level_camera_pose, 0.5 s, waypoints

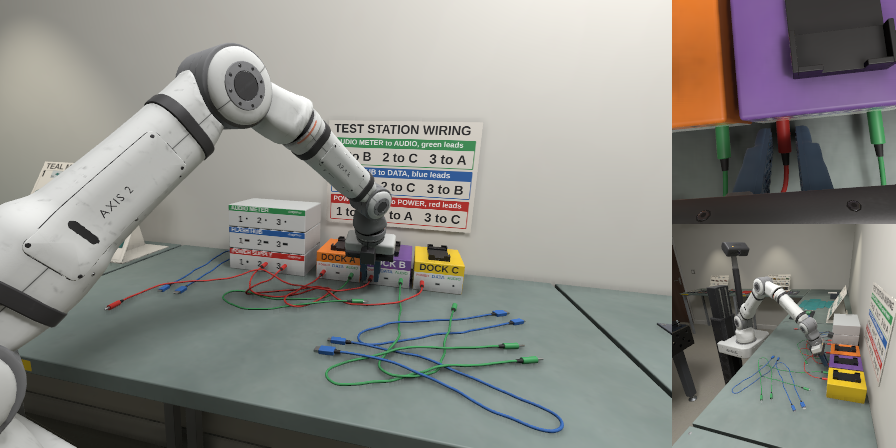R 96 292 813, 9 90 42, 97 1 -24, 18. Base. Camera 324, 1 20 98, 100 -4 0
R524573453509590542597501476018 B500500500

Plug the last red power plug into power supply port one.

R519566449508590542598501480021
